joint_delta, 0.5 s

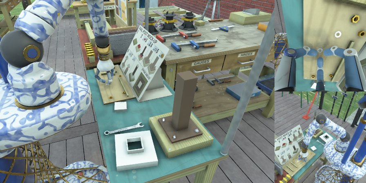R joints -36 50 13 114 -30 20 94, 335 301 785, -1 0 -100, 94 -35 -1, 20, tips 0 -18 132, 16 9 133, -15 9 133. Torso joints 579. Base. Camera 224 -611 1349, 25 78 -57, 95 -31 -2

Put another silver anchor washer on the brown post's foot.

R490522487492496483504499t500501500i499499500m501500500
